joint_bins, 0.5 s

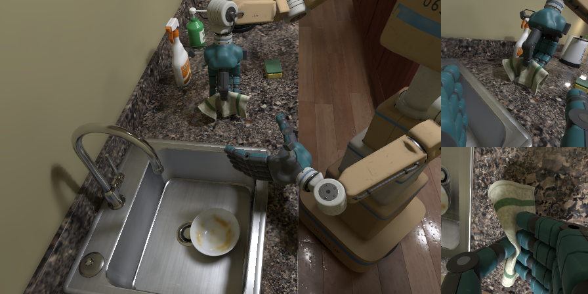R joints 21 43 89 -128 98 -46, 540 -423 978, 17 16 -97, -58 -78 -23, 0, tips 0 -12 178, 43 13 183, 14 13 183, -14 13 183, -43 13 183. L joints 49 -4 23 92 -74 -7, 594 -168 989, -1 -99 -11, -97 -2 23, 156, tips 0 97 180, 43 -93 183, 14 -93 183, -14 -93 183, -43 -93 183. Torso joints 640. Camera 974 258 1650, -32 -56 -77, -81 58 -8

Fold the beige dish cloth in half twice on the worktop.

132 131 126 146 112 138 0 128 128 128 128 128 128 128 128 128 128 128 128 128 128 128 128 128 128 128 128 128 255 128 128 128 128 128 128 128 128 128 128 128 128 128 128 128 128
